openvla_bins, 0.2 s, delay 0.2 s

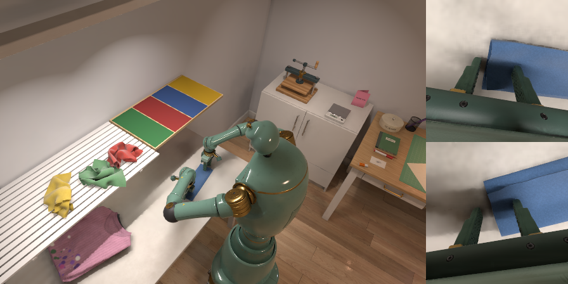R -39 161 1971, -11 75 65, -47 54 -70, 49. L -160 312 1805, -10 64 76, 48 -64 60, 49. Base. Camera 2302, 8 -71 -70

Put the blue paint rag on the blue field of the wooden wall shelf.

128 128 128 128 128 128 113 128 128 128 128 128 128 114 128 128 128
